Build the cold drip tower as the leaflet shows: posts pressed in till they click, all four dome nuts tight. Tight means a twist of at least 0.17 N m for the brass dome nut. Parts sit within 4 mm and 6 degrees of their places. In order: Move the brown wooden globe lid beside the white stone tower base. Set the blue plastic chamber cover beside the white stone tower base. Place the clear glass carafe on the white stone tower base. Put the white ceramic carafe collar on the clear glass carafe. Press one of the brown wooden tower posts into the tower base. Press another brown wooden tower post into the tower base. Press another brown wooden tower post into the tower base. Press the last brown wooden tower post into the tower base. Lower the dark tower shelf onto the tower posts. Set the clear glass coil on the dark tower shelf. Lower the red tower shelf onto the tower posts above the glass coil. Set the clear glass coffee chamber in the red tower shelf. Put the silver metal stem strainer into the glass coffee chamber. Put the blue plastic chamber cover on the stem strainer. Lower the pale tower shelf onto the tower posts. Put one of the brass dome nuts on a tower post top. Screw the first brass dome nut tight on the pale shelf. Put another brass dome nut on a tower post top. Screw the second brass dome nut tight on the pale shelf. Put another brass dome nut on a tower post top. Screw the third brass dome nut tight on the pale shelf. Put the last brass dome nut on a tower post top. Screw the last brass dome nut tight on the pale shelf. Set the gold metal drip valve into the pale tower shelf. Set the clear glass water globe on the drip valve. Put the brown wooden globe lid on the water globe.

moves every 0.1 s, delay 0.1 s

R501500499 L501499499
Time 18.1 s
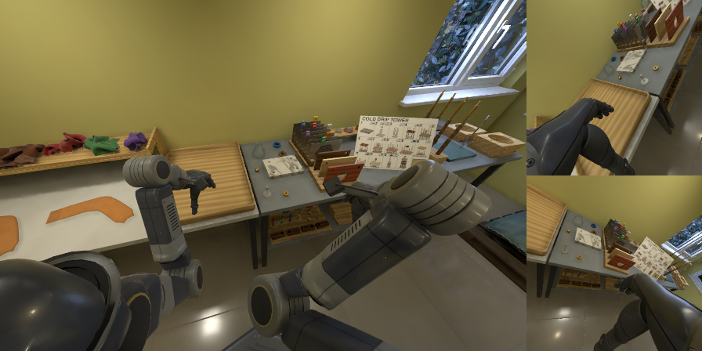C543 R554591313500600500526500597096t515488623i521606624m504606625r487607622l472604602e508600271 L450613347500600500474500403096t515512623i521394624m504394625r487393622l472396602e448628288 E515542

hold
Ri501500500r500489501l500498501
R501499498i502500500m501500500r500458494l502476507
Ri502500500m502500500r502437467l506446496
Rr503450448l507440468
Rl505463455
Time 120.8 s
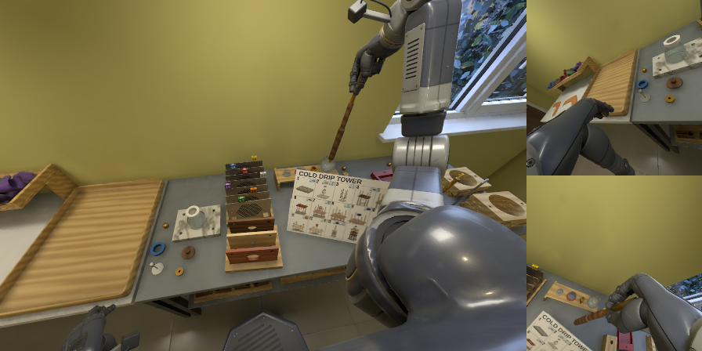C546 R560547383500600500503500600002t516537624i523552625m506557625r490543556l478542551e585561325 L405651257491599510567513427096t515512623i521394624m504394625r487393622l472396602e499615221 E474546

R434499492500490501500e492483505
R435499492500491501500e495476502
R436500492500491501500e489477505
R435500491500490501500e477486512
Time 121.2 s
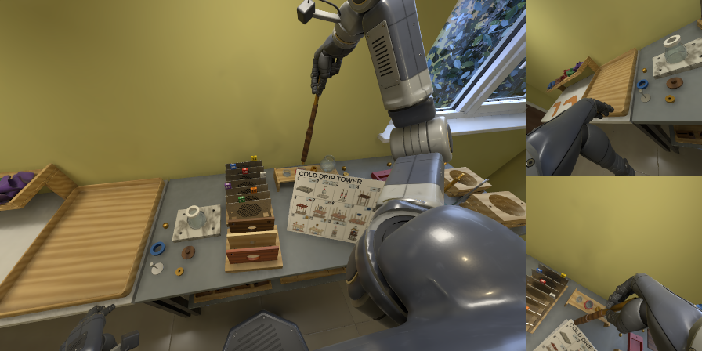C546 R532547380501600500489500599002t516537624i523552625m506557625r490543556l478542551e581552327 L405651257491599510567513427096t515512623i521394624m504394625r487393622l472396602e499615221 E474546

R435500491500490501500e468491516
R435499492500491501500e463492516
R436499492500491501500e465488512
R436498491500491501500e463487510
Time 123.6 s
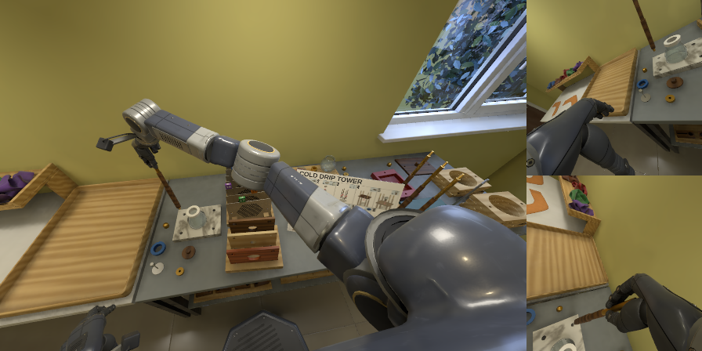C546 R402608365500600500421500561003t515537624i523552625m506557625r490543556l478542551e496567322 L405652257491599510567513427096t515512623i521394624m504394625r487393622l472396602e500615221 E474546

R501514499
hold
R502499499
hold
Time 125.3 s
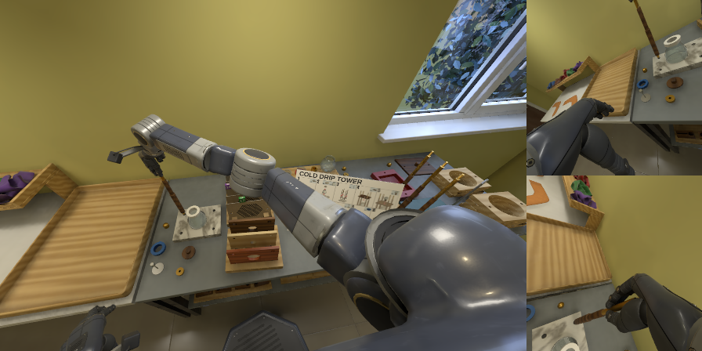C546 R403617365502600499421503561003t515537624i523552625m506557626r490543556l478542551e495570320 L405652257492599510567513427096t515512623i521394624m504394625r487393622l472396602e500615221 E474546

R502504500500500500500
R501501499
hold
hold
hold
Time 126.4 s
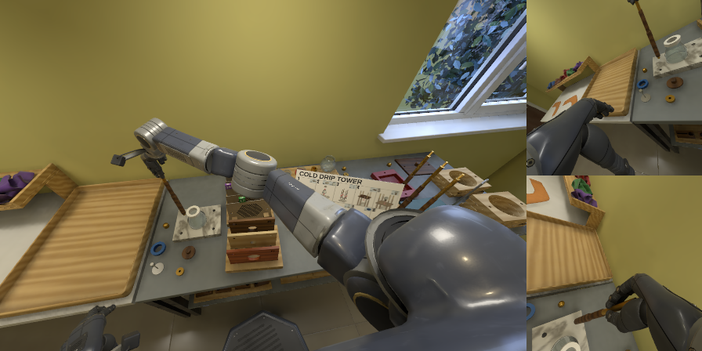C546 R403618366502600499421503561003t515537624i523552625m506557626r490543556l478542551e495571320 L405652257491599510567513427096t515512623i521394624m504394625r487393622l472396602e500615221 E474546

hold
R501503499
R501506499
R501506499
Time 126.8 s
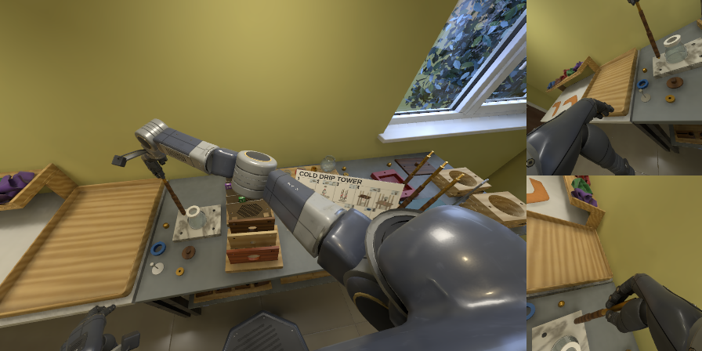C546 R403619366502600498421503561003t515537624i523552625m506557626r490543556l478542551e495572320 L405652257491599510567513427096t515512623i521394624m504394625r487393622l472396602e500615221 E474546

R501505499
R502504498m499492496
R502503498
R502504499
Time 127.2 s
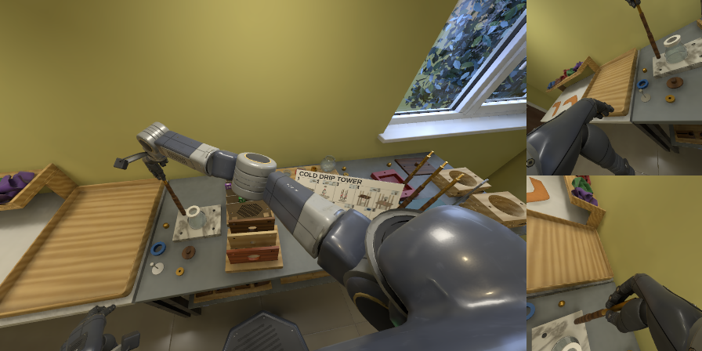C546 R403621366502600499421502561002t515537624i523552625m506557625r490543556l478542551e495573320 L405652257491599510567513427096t515512623i521394624m504394625r487393622l472396602e500615221 E474546

hold
hold
hold
R501499499500500500500
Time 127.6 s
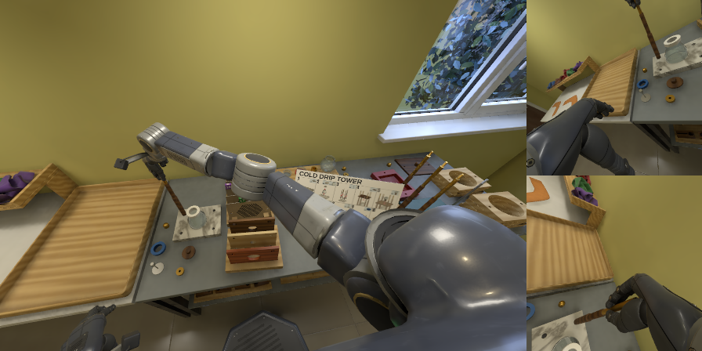C546 R403621366502600499421503561002t515538624i523552625m506557625r490543556l478542551e495573320 L405652257491599510567513427096t515512623i521394624m504394625r487393622l472396602e500615221 E474546

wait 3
R502500499t499507498i500499499m500493497
R502501499t499503499m500497499
R503502499t500499500i500501500m500501500
Rt500498500i500502501m500502500
Rt500497500i500503501m500503500
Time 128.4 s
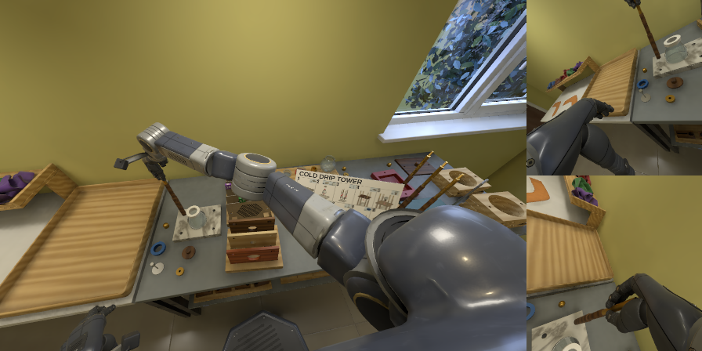C546 R403621366502600499421502561004t515536624i524553625m506558625r490543556l478542551e495573320 L405652257491599510567513427096t515512623i521394624m504394625r487393622l472396602e500615221 E474546

Rt500496500i500504500m500504500
Rt500490500i501514499m500511500r500499502l501498502
Rt500492500i501515499m500508500r500498506l501498503
Ri500510500m501504500l501498506
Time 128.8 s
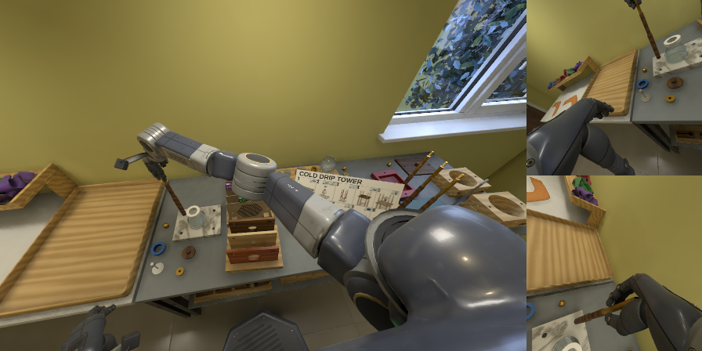C546 R403621366502600499421503561020t515529624i524563625m506566625r490542557l478541552e495573320 L405652257492599510567513427096t515512623i521394624m504394625r487393622l472396602e500615221 E474546

R502501500500500500500i499502501
Rr500500502l500500503
Rr500500502l500500502
R502500499r500500502
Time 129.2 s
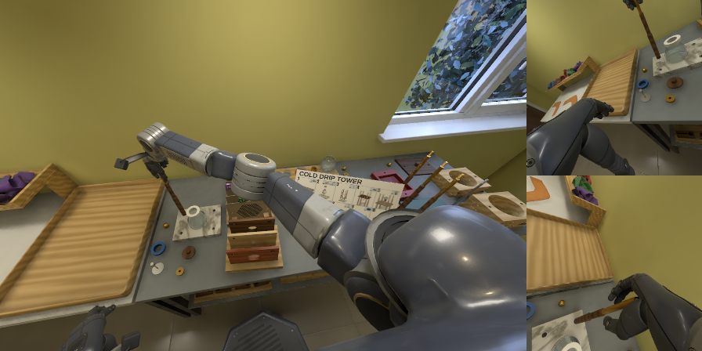C546 R403621366503600499421503561027t515526624i524568626m507568625r490541563l478539558e495573320 L405652257492599510567513427096t515512623i521394624m504394625r487393622l472396602e500615221 E474546

R502488499r500500502l500500502
R502472499r500500502
R502455499
R504444500l501500500
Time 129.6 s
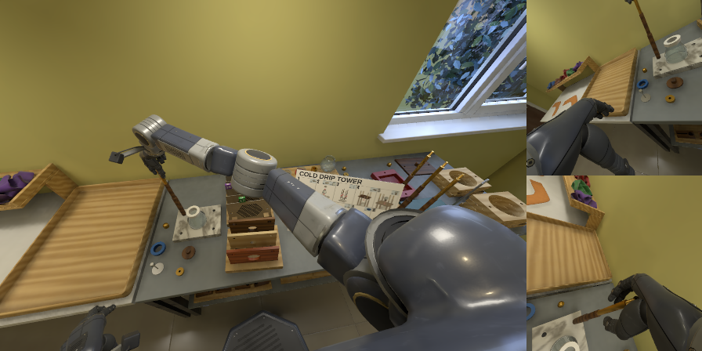C546 R403610366502600499421503561027t515526624i524568626m507568625r490541566l478539560e495568321 L405652257491599510567513427096t515512623i521394624m504394625r487393622l472396602e500615220 E474546

R518447503500502500500
R537459508500506500500e532488524
R553476513500509500500
R562490515499510500500
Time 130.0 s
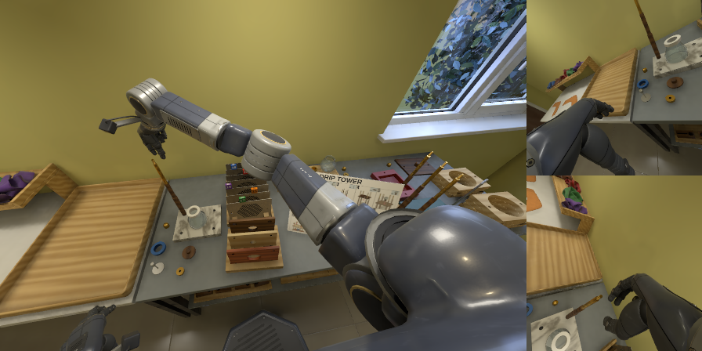C546 R417592369502600499426502567027t515526624i524568626m507568625r490541566l479539559e508563330 L405652257492599510567513427096t515512623i521394624m504394625r487393622l472396602e500615221 E474546

R565497515499511500500
R564497515500512500500
R563497514500512499500e550509510
R563498514499511499500e548504507
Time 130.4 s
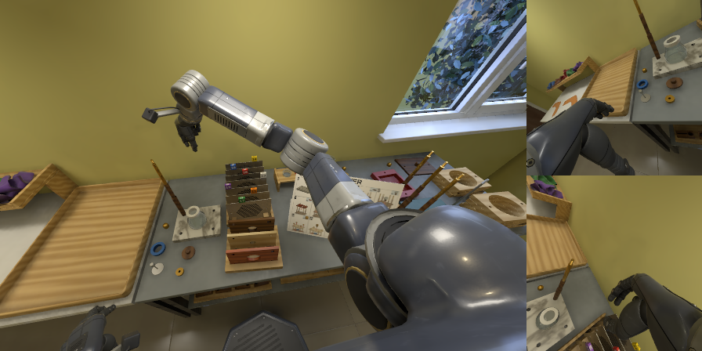C546 R445590376501600499439501579027t515526624i524568626m507568625r490541566l479539559e531568337 L405652257491599510567513427096t515512623i521394624m504394625r487393622l472396602e500615220 E474546

R563498514499511499500
R563498515500511500500
R562497515500511500500
R562497515500511499500e541504494
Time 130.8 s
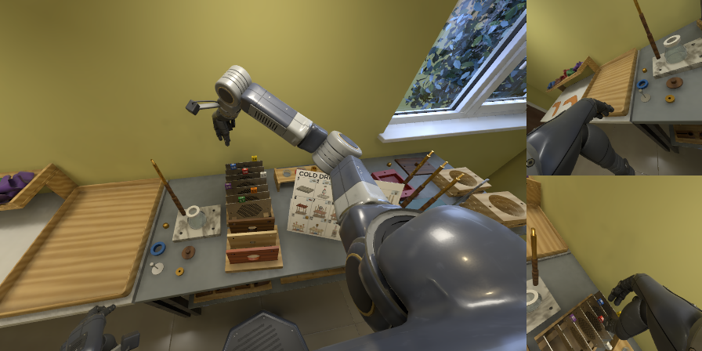C546 R473589383501600499453501588027t515526624i524568626m507568625r490541566l479539559e551572337 L405651257491599510567513427096t515512623i521394624m504394625r487393622l472396602e500615221 E474546

R562496514500512499500e540501492
R562497514500512500500e537503490
R562497514500511500500e535504488
R562496514500511500500e532503487
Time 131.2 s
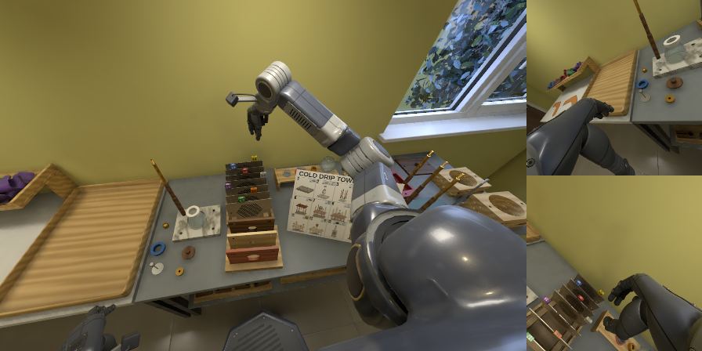C546 R500588391501600499470501595027t515526624i524568626m507568625r490541566l479539559e569573332 L405651257491599510567513427096t515512623i521394624m504394625r487393622l472396602e500615221 E474546

R561496514500511499500e530501486
R561497514500511499500e527500486
R561496514500511500500e524501486
R561496514500511500500e522500486
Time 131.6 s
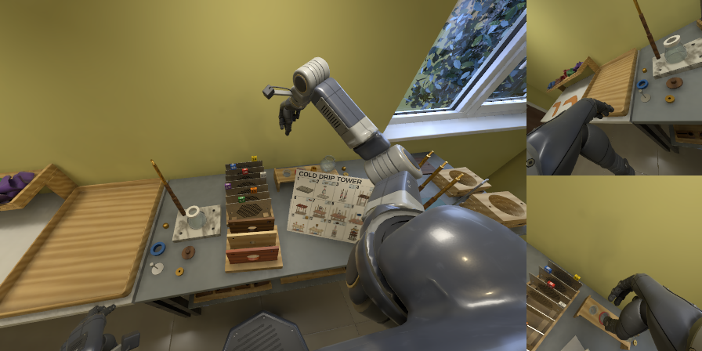C546 R528587398500600499486501599027t515526624i524568626m507568625r490541566l479539559e581574326 L405652257491599510567513427096t515512623i521394624m504394625r487393622l472396602e499615221 E474546

R561496514501512499500e520497487
R561495514501512499500e517497488
R561495514501511500500e514496490
R561496514500511500500e512494491
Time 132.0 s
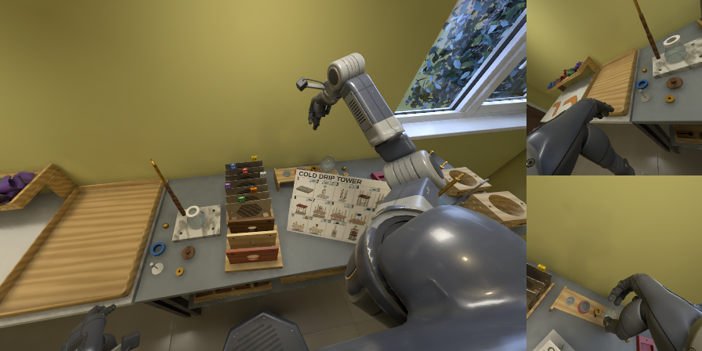C546 R556585405500600499504501600027t515526624i524568626m507568625r490541566l479539559e589573320 L405651257491599510567513427096t515512623i521394624m504394625r487393622l472396602e499615221 E474546

R561496514500511500500e509491494
R560496514501511500500e507490496
R557496513501511499500e505488497
R553496512501510499500
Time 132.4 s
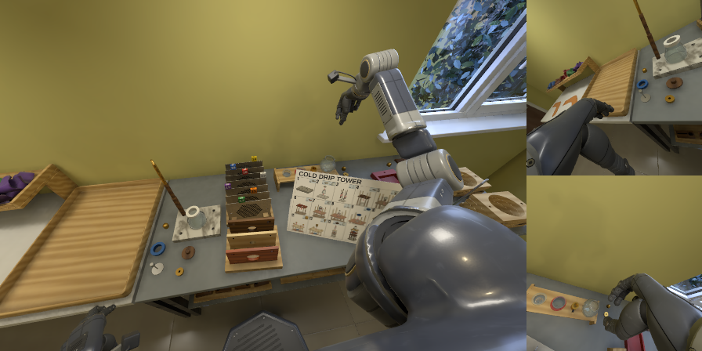C546 R582584412500600499521501598027t515526624i524568626m507568625r490541566l479539559e592568318 L405652257491599510567513427096t515512623i521394624m504394625r487393622l472396602e499615221 E474546

R551496512501510499500
R549497511501509499500
R532497507501506500500
R511498502
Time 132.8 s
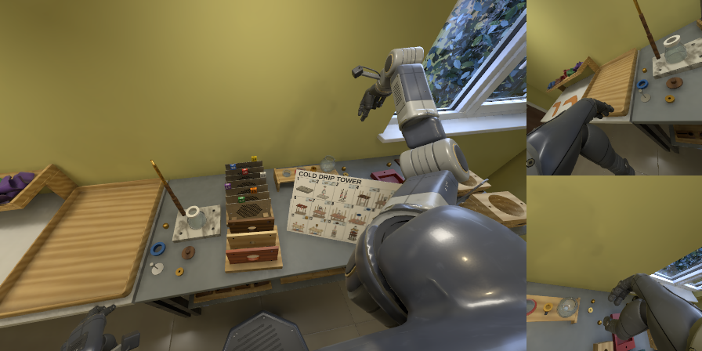C546 R603584417499600499533501594027t515526624i524568626m507568625r490541566l479539559e591563320 L405652257491599510567513427096t515512623i521394624m504394625r487393622l472396602e499615220 E474546

R500498499
hold
hold
hold
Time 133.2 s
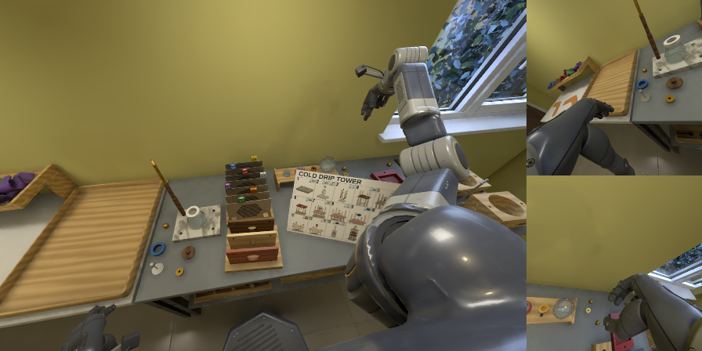C546 R603583417500600500533500594027t515526624i524568626m507568625r490541566l479539559e591563320 L405652257491599510567513427096t515512623i521394624m504394625r487393622l472396602e499615221 E474546

R498499499
R497499499
R497499498
hold
hold
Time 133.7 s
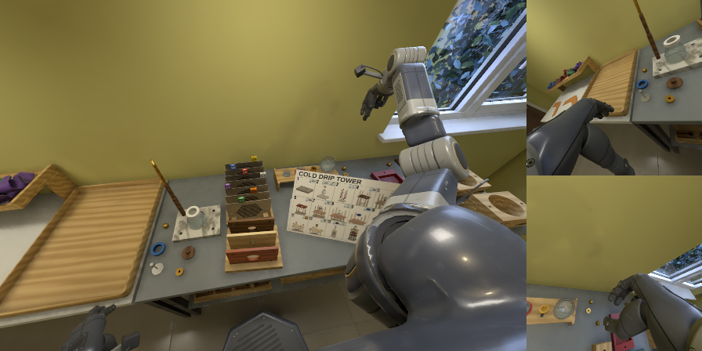C546 R602584417500600500533500594027t515526624i524568626m507568625r490541566l479539559e591563320 L405652257491599510567513427096t515512623i521394624m504394625r487393622l472396602e499615221 E474546

hold
B500500494
B500499479
B500499462
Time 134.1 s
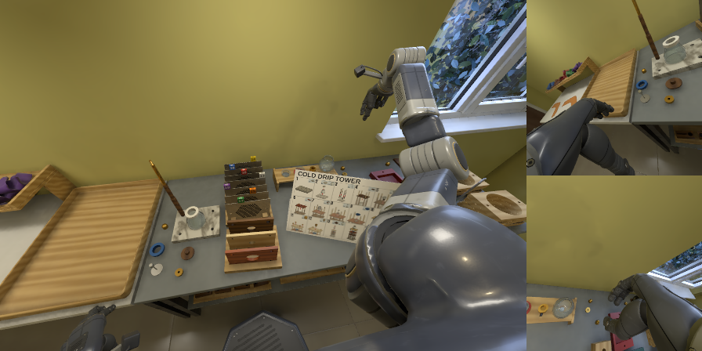C546 R602583417500600500533500594027t515526624i524568626m507568625r490541566l479539559e591563320 L405652257491599510567513427096t515512623i521394624m504394625r487393622l472396602e500615221 E474546

B499499449
B499499441
B500498439
B500498445
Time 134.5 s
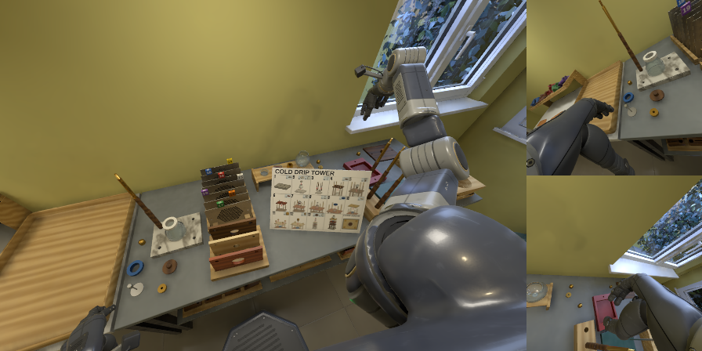C546 R602584417500600500533500594027t515526624i524568626m507568625r490541566l479539559e591563320 L405652257491599510567513427096t515512623i521394624m504394625r487393622l472396602e499615221 E474546

B499499456
B500500472
B500500489
R498498498500500499500
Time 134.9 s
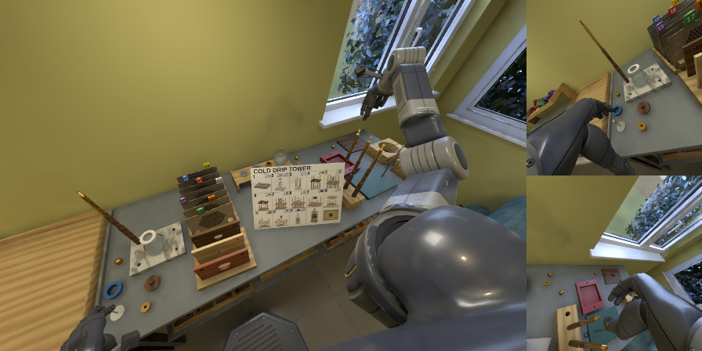C546 R602583417499600500533500594027t515526624i524568626m507568625r490541566l479539559e590563320 L404652257491599510567513427096t515512623i521394624m504394625r487393622l472396602e498615221 E474546

hold
hold
hold
R502507496t500498500i500501500m500502500
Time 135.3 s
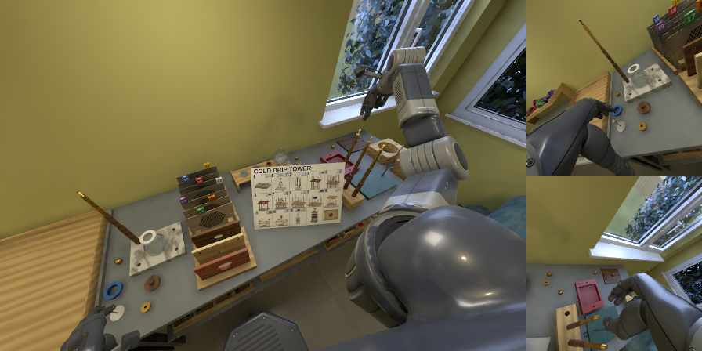C546 R602584417500600500533500594027t515526624i524568626m507568625r490541566l479539559e591563320 L405652257491599510567513427096t515512623i521394624m504394625r487393622l472396602e499615221 E474546

R502514494500501500500
R502516495
R500514498
R499508499
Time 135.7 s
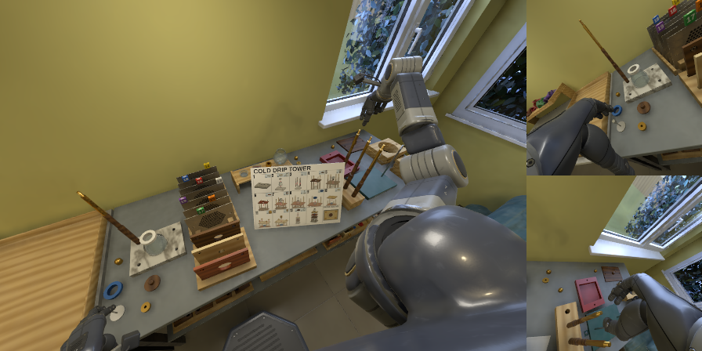C546 R603590416500600500534500594030t515524624i524569626m507570625r490541566l479539559e592568318 L405652257491599510567513427096t515512623i521394624m504394625r487393622l472396602e499615221 E474546

R499501498
hold
hold
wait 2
R500505498501500500500
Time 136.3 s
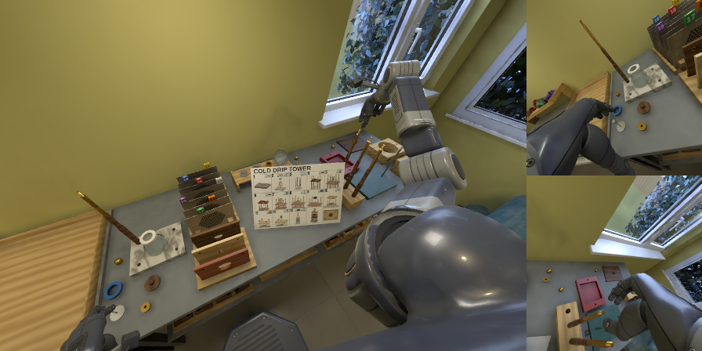C546 R603591416500600500534500594030t515524624i524569626m507570625r490541566l479539559e593568318 L405652257491599510567513427096t515512623i521394624m504394625r487393622l472396602e499615221 E474546

R500513498
R500524498
R499533498
R499537498
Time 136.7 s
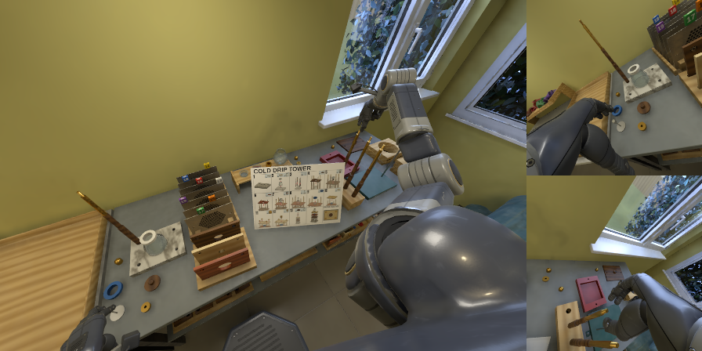C546 R603599416500600500534500594030t515524624i524569626m507570625r490541566l479539559e593575316 L405652257491599510567513427096t515512623i521394624m504394625r487393622l472396602e499615221 E474546

R499536499e500518494
R499532499
R500525498
R500518498
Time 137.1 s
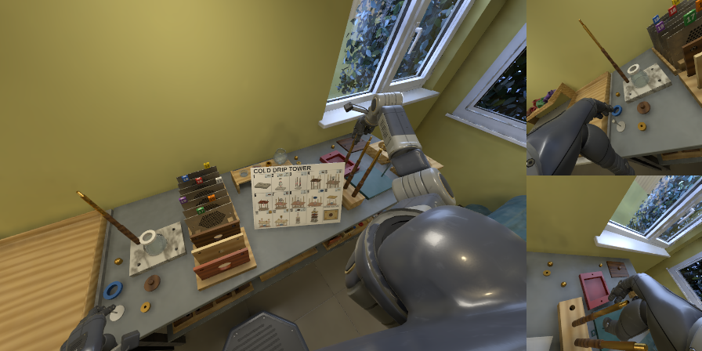C546 R603615416500600500534500594030t515524624i524569626m507570625r490541566l479539559e593582314 L405651257491599510567513427096t515512623i521394624m504394625r487393622l472396602e499615221 E474546

R499514498
R499509499
R499506499
R500503498
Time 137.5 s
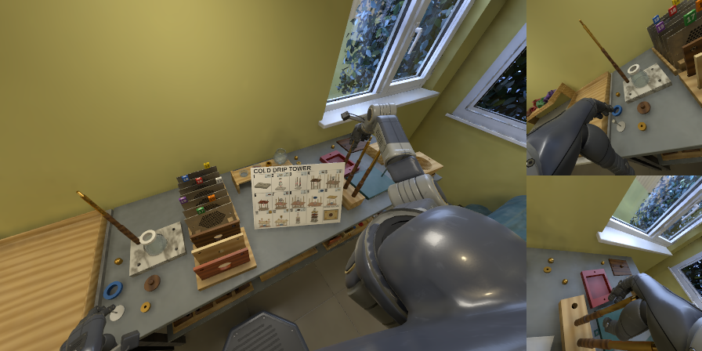C546 R603621416500600500534500594030t515524624i524569626m507570625r490541566l479539559e592585314 L405651257491599510567513427096t515512623i521394624m504394625r487393622l472396602e499615221 E474546

R500500498
hold
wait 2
Rt500505500i500494500m500496500
Rt500506500i500493500m500495500
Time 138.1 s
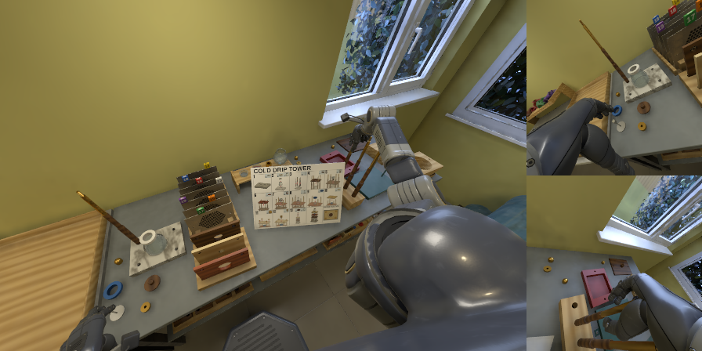C546 R603621416500600500534500594030t515524624i524569626m507570625r490541566l479539559e592585313 L405652257491599510567513427096t515512623i521394624m504394625r487393622l472396602e499615221 E474546

Ri500493500m500495500
Rt500505500i500493499m500495500
Rt500504500i500493500m500495500
Rt500504500i500494500m500495500
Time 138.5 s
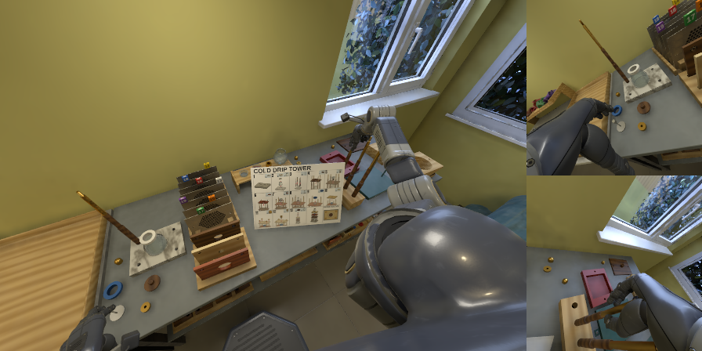C546 R603621416500600500534500594015t515531624i524559626m507563625r490541566l479539559e592585313 L405652257491599510567513427096t515512623i521394624m504394625r487393622l472396602e499615221 E474546

Rt500505500i500494500m500495500
Rt500500499i500494500m500495500
Rt500499500m500494500
Rm500494500
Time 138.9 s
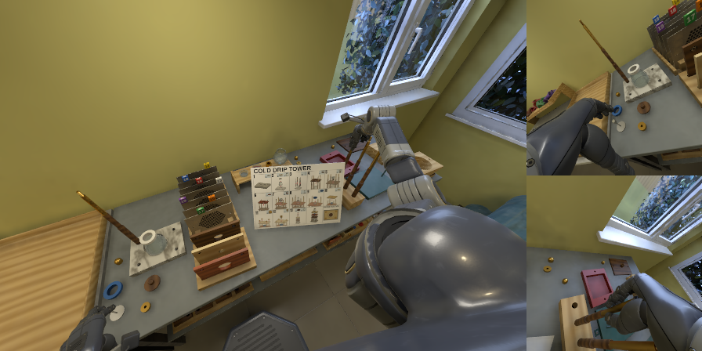C546 R603621416500600500534500594007t515533624i524552626m507557626r490541566l479539559e592585314 L405652257491599510567513427096t515512623i521394624m504394625r487393622l472396602e499615221 E474546

Rt500501500i500497499m500499500
Rt501508498i499496499m499499499r500500499
Rt501512497i499495498m499498498r500500497l500500497
Rt501510497
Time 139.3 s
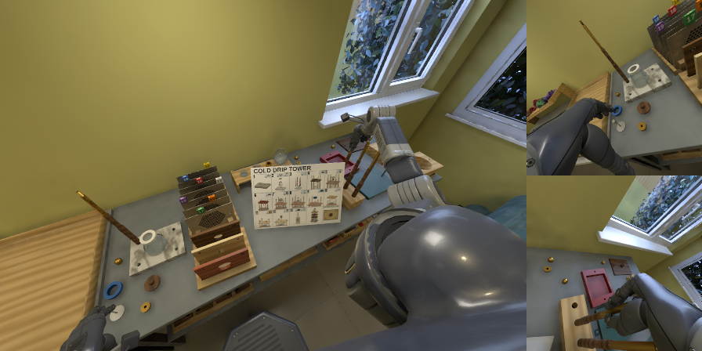C546 R603621416500600500534500594004t515533624i524549625m506555626r490541565l479539559e592585313 L405652257491599510567513427096t515512623i521394624m504394625r487393622l472396602e499615221 E474546

Rt500508498m500496498r500500497
Ri500499500r500500497l501501498
Rl501501498e495505502
Rr500500497l501501498e489511504
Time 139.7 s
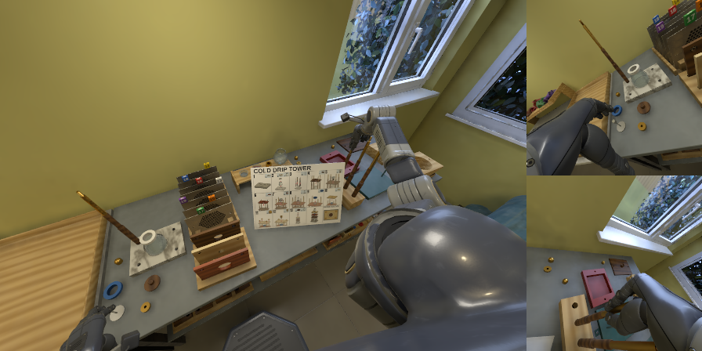C546 R603621416500600500534500594002t515534624i524547624m506555625r490541561l479540556e591586314 L405652257491599510567513427096t515512623i521394624m504394625r487393622l472396602e499615221 E474546

Rl500500498e486513506
Re486512506
Rm500495498r500501498l500501498e485511507
Re484510507
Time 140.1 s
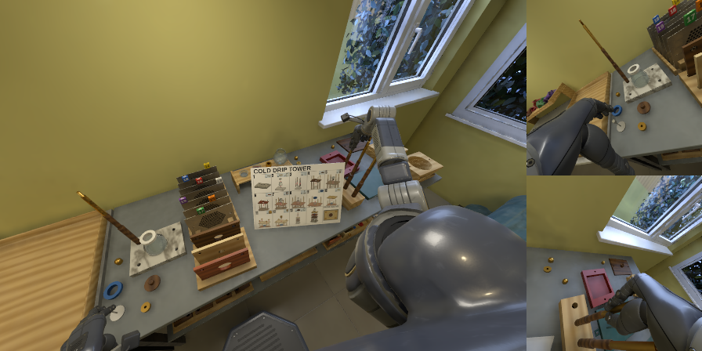C546 R603622416500600500534500594002t515534624i524547625m506555626r490540559l479540553e585592316 L405652257491599510567513427096t515512623i521394624m504394625r487393622l472396602e499615221 E474546

Re484509507
Re483508507
Re483507508
Re483505508
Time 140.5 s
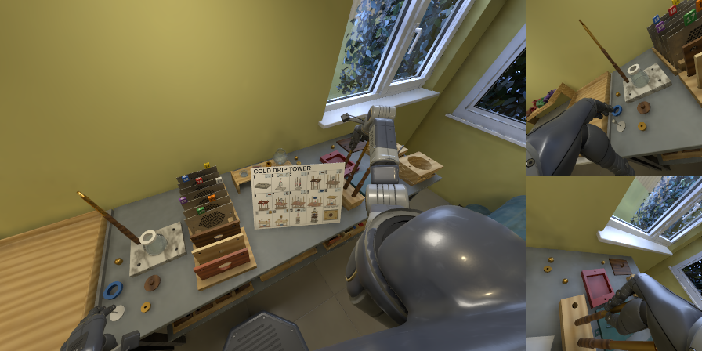C546 R603622416500600500534500594002t515534624i524547625m506555626r490541558l479541552e578596319 L405652257491599510567513427096t515512623i521394624m504394625r487393622l472396602e499615221 E474546

R499498499e484503508
R499486499e490496508
R499470498
R496452499
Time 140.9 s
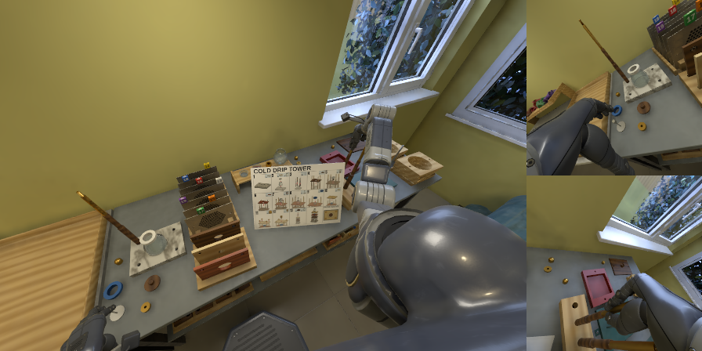C546 R603618416500600500534500594002t515534624i524547625m506555626r490541558l479541552e574594322 L405652257491599510567513427096t515512623i521394624m504394625r487393622l472396602e499615220 E474546

R492442501500498500500t501509497r500501499
R484439504500495500500t501510497m499494497
R477440506500493500500t501511497m499493497l500500499
R473440508500491500500r500501499
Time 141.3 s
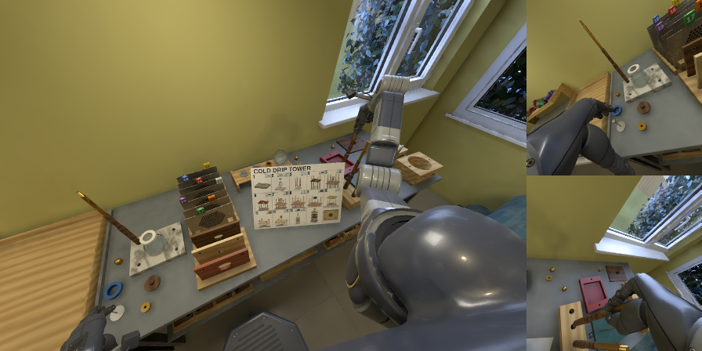C546 R598593417500600501529500596001t515535624i524547625m506555626r490542557l479541552e573579329 L405652257491599510567513427096t515512623i521394624m504394625r487393622l472396602e499615221 E474546

R472440508500490500500i499498499
R470441507500491500500
R467443505500491500500
R460448501501491500500
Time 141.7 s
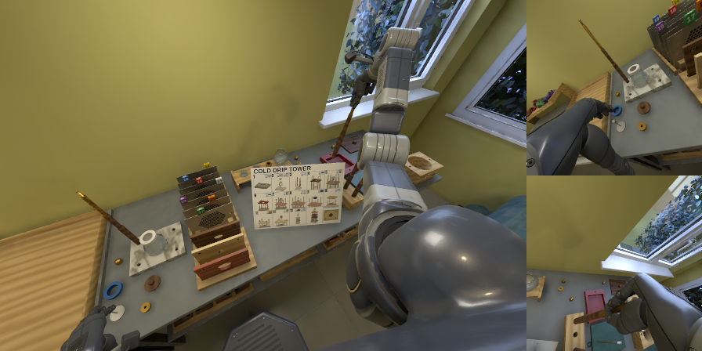C546 R586568421500600500516500599000t515535624i523545624m506555626r490543556l478541551e568557333 L405652257491599510567513427096t515512623i521394624m504394625r487393622l472396602e499615220 E474546

R453455497501491500500i500501500m500493496
R446466492500491500500
R441476487500491500500i500502501
R439486483500491500500
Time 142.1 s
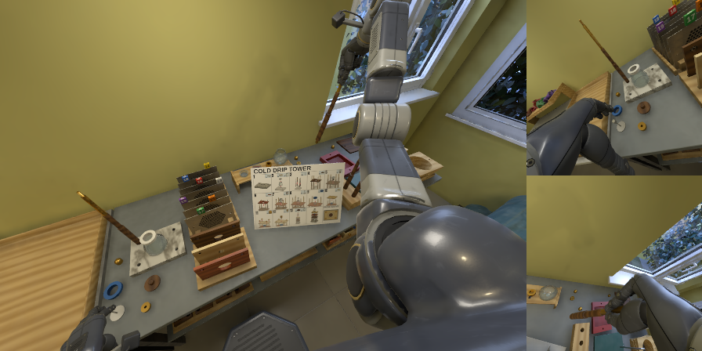C546 R564550420500600500501500600000t515535624i523545624m506555626r490543556l478541551e558549336 L405652257491599510567513427096t515512623i521394624m504394625r487393622l472396602e499615221 E474546

R439494480500491501500
R438498478500491501500
R438499478500490500500t499509497e477513504
R438499477500490500500
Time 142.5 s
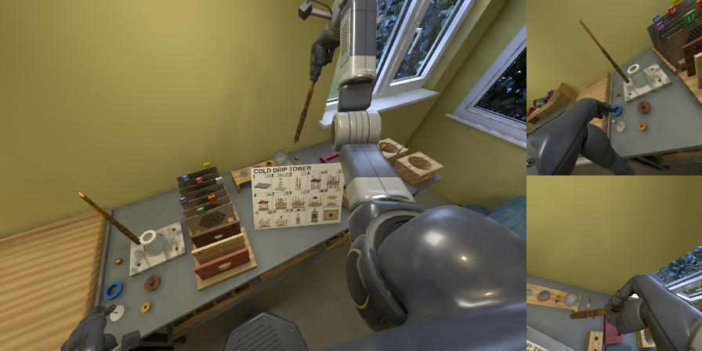C546 R537548412500600501487499599000t515536624i523547625m506556626r490543556l478541551e548557338 L405652257491599510567513427096t515512623i521394624m504394625r487393622l472396602e500615220 E474546

R438499477499491501500
R438499478499491501500
R438499478500491500500
R438499478500491500500
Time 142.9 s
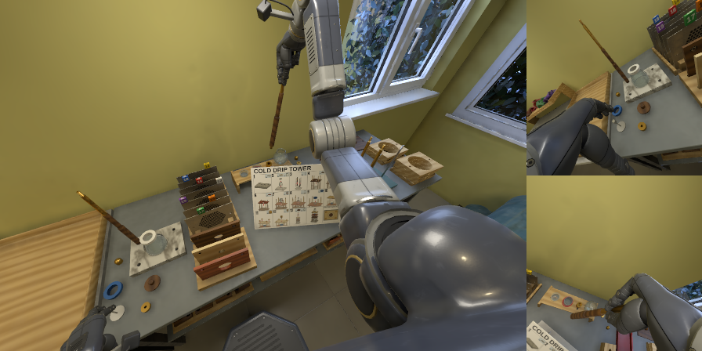C546 R509548402500600500473499596000t515536624i523547625m506556626r490543556l478541551e535560338 L405652257491599510567513427096t515512623i521394624m504394625r487393622l472396602e500615220 E474546

R438499478500491500500
R438499478500491500500
R438498478500491501500
R439498478500491501500
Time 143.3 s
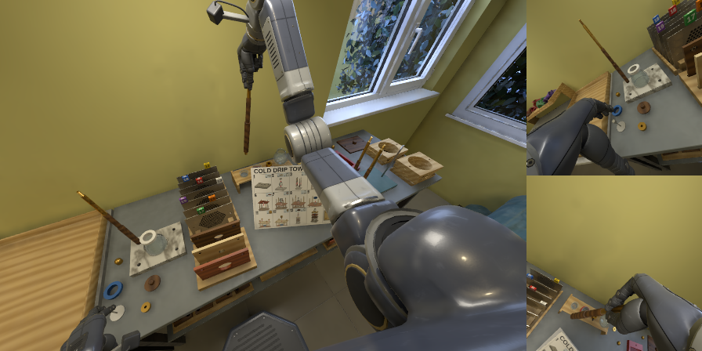C546 R482548393500600500460500592000t515536624i523547625m506556626r490543556l478541551e520559335 L405652257491599510567513427096t515512623i521394624m504394625r487393622l472396602e500615220 E474546

R439499478500490500500
R439500478500491500500
R439499478500491501500
R439499478500491501500
